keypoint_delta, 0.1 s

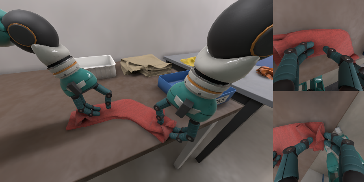R 92 234 158, -16 98 13, 72 20 -66, 28, tips 0 -23 145, 12 22 147, -12 22 146. L -121 232 228, 33 94 9, 91 -34 25, 24, tips 0 21 145, 12 -20 147, -12 -20 147. Base. Head 8 35. Camera 258, 0 57 82, 100 0 0

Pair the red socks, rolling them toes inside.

R499503501503501497497499503t500504499i500497499m500498499 L500501500504498502496501500t500500500i500498500m500499501 B500500500
